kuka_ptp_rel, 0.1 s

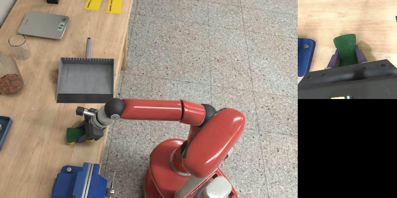R joints -32 0 21 86 7 54 -11, 352 439 899, 30 58 -76, 89 -46 0, 44. Torso joints 194. Camera -79 560 1857, 35 -40 -85, -63 -77 10

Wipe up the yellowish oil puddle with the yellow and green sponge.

PTP_REL {A1 0.76, A2 0.38, A3 -0.63, A4 -0.53, A5 0.94, A6 0.39, A7 -1.66}
GRIP(40.9)
